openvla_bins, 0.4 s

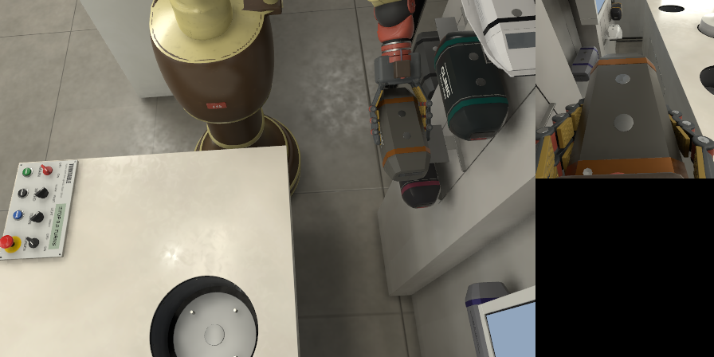R 302 -96 977, 10 98 15, -100 9 4, 91. Camera 1186, -8 -40 -91

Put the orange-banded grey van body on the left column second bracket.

132 128 128 129 128 126 156
